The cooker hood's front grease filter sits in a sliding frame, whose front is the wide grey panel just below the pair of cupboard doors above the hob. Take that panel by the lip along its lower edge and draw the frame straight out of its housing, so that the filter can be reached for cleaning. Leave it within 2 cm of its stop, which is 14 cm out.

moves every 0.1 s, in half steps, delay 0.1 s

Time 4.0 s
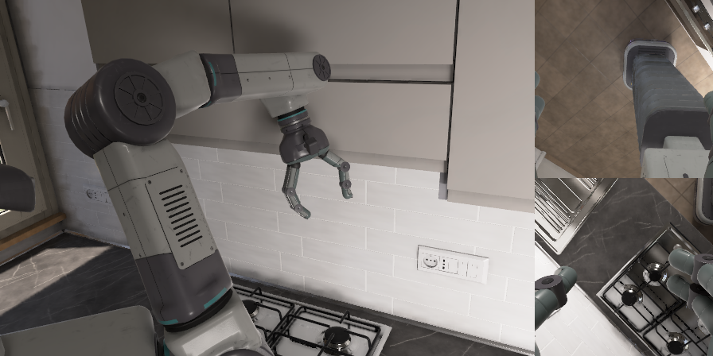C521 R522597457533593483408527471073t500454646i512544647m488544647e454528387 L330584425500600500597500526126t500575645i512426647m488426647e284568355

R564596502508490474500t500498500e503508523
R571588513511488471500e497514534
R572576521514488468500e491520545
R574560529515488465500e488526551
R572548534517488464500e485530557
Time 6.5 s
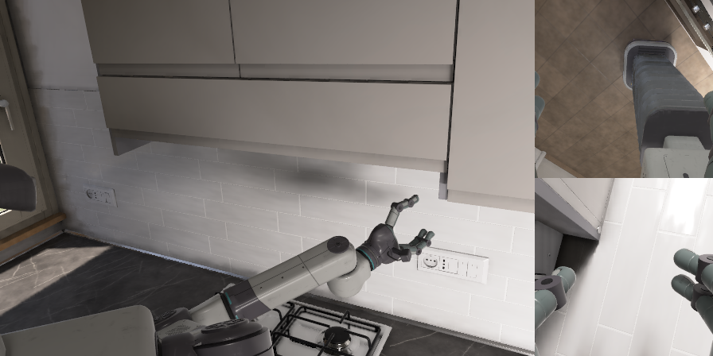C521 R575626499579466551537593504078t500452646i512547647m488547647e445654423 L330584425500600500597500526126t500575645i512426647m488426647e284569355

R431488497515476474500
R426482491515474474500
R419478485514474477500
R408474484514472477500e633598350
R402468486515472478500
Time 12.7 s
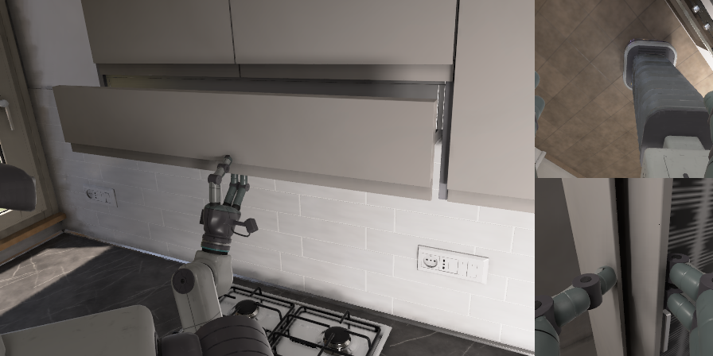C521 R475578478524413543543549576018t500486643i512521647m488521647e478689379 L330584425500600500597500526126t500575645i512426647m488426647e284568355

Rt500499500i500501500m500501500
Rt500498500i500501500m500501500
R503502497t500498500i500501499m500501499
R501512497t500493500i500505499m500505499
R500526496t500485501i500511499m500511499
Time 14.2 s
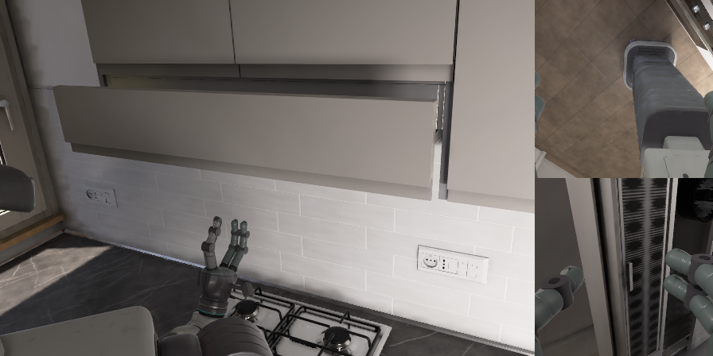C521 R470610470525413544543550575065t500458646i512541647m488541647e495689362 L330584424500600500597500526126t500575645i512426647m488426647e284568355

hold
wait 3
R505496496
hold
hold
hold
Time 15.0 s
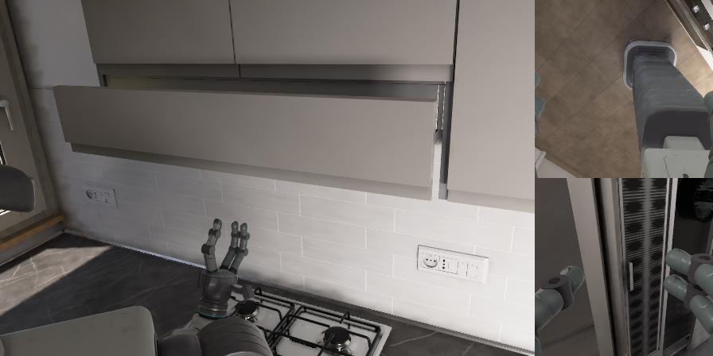C521 R471611470525413543543550575065t500458646i512541647m488541647e496689361 L330584424500600500597500526126t500575645i512426647m488426647e284568355

hold
hold
hold
hold
hold
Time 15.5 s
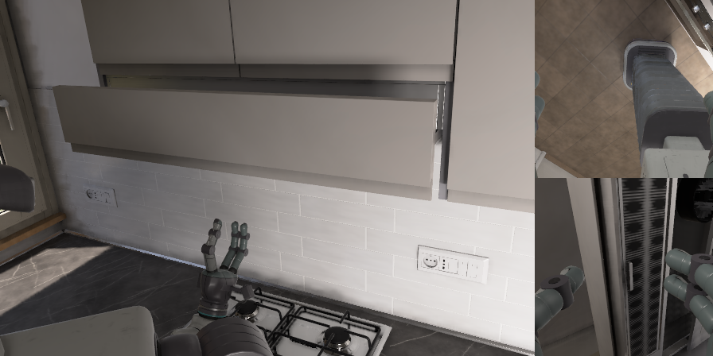C521 R471611470525413543543550575065t500458646i512541647m488541647e496689361 L330584425500600500597500526126t500575645i512426647m488426647e284568355

hold
hold
hold
hold
hold
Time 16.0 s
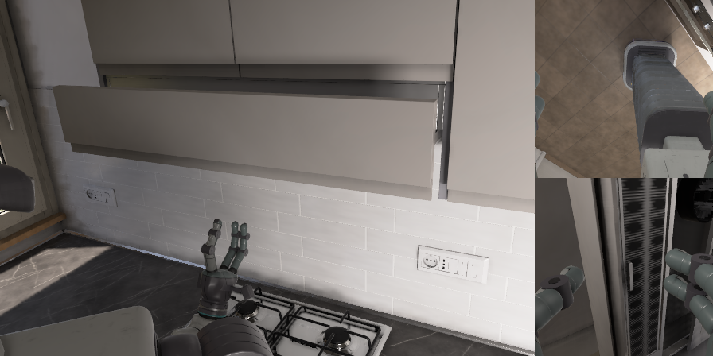C521 R471611470525413543543550575065t500458646i512541647m488541647e496689361 L330584425500600500597500526126t500575645i512426647m488426647e284568355

done
